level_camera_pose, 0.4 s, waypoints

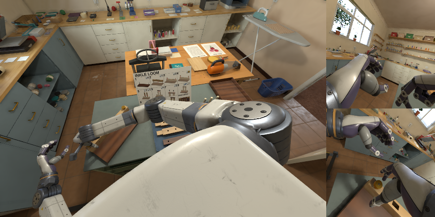R -439 657 194, -4 100 -2, -97 -3 25, 76, tips 15 -4 125, 20 100 126, 4 74 121, -10 40 66, -22 39 59. L -553 604 174, 12 31 94, 79 55 -28, 46, tips 15 -16 124, 20 -77 125, 4 -77 125, -13 -78 121, -28 -80 109. Base. Camera 1611, 0 83 56, 100 0 0
R390664298496600498403497525076t500500500i500500500m500500500r500500500l500500500 L362651294512531594579555472046t500500500i500500500m500500500r500500500l500500500 B500500500

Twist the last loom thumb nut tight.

R390665298496600498403497525096t501491497i504506498m502532504l501500501 Ll500500501
